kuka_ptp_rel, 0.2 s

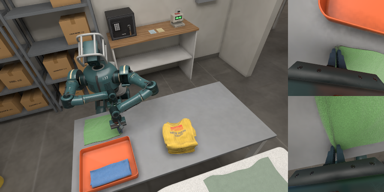R joints 98 -9 -96 105 -85 81 -81, 252 117 815, 0 0 -100, 25 -97 0, 7. L joints 103 42 -107 108 -87 78 81, 445 167 816, 5 1 -100, 29 -96 1, 5. Torso joints 255. Base. Camera 1164 435 1818, -73 -6 -68, 0 100 -9

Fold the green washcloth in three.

R: PTP_REL {A1 0.60, A2 1.09, A3 1.06, A4 0.66, A5 0.93, A6 0.64, A7 -0.86}
R: GRIP(5.0)
L: PTP_REL {A1 0.85, A2 -0.95, A3 0.68, A4 -0.62, A5 1.18, A6 1.39, A7 -0.40}
L: GRIP(0.0)
